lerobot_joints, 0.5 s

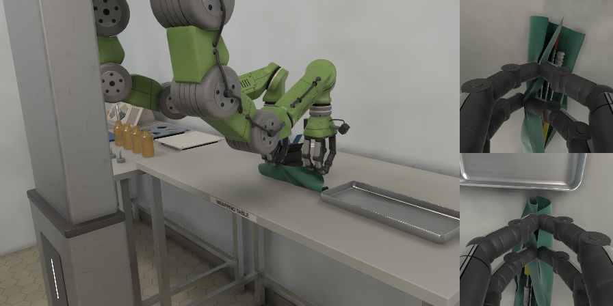R joints -11 7 34 72 119 149 -53, 529 -116 956, 1 0 -100, -100 -5 -1, 0, tips 19 -3 148, 18 7 148, -18 7 148, -18 -7 148. L joints -18 -2 59 47 132 131 -27, 517 55 945, -1 0 -100, 100 5 -1, 0, tips 19 8 146, 18 -3 145, -18 -18 148, -18 -4 142. Torso joints 803. Base. Camera -350 -847 1321, 59 76 -27, 78 -62 -4
{"right_j1.pos": -10.5, "right_j2.pos": 7.0, "right_j3.pos": 34.3, "right_j4.pos": 72.0, "right_j5.pos": 119.0, "right_j6.pos": 148.6, "right_j7.pos": -53.1, "right_grip.pos": 0, "right_thumb_x.pos": 18.7, "right_thumb_y.pos": -3.0, "right_thumb_z.pos": 147.7, "right_index_x.pos": 18.4, "right_index_y.pos": 6.8, "right_index_z.pos": 148.0, "right_middle_x.pos": -18.4, "right_middle_y.pos": 6.7, "right_middle_z.pos": 147.6, "right_ring_x.pos": -18.4, "right_ring_y.pos": -7.1, "right_ring_z.pos": 147.5, "left_j1.pos": -18.0, "left_j2.pos": -1.8, "left_j3.pos": 58.6, "left_j4.pos": 47.0, "left_j5.pos": 132.4, "left_j6.pos": 131.3, "left_j7.pos": -26.7, "left_grip.pos": 0, "left_thumb_x.pos": 18.7, "left_thumb_y.pos": 8.3, "left_thumb_z.pos": 146.4, "left_index_x.pos": 18.4, "left_index_y.pos": -3.5, "left_index_z.pos": 145.0, "left_middle_x.pos": -18.4, "left_middle_y.pos": -17.6, "left_middle_z.pos": 147.8, "left_ring_x.pos": -18.4, "left_ring_y.pos": -3.8, "left_ring_z.pos": 141.8, "t1.pos": 803.4, "forward.pos": 0.0, "left.pos": 0.0, "turn_left.pos": 0.0}

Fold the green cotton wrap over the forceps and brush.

{"right_j1.pos": -11.1, "right_j2.pos": -0.7, "right_j3.pos": 39.8, "right_j4.pos": 75.8, "right_j5.pos": 115.0, "right_j6.pos": 153.5, "right_j7.pos": -55.4, "right_grip.pos": 0, "right_thumb_x.pos": 18.7, "right_thumb_y.pos": 16.3, "right_thumb_z.pos": 137.3, "right_index_x.pos": 18.4, "right_index_y.pos": -20.9, "right_index_z.pos": 132.7, "right_middle_x.pos": -18.4, "right_middle_y.pos": -20.1, "right_middle_z.pos": 133.0, "right_ring_x.pos": -18.4, "right_ring_y.pos": 19.1, "right_ring_z.pos": 132.9, "left_j1.pos": -19.0, "left_j2.pos": -8.3, "left_j3.pos": 62.2, "left_j4.pos": 51.0, "left_j5.pos": 131.4, "left_j6.pos": 132.6, "left_j7.pos": -28.3, "left_grip.pos": 0, "left_thumb_x.pos": 18.4, "left_thumb_y.pos": -7.6, "left_thumb_z.pos": 138.2, "left_index_x.pos": 18.4, "left_index_y.pos": 15.2, "left_index_z.pos": 134.4, "left_middle_x.pos": -18.4, "left_middle_y.pos": 9.1, "left_middle_z.pos": 135.1, "left_ring_x.pos": -18.4, "left_ring_y.pos": -17.1, "left_ring_z.pos": 134.7, "t1.pos": 803.4, "forward.pos": -0.2, "left.pos": -0.1, "turn_left.pos": 0.0}
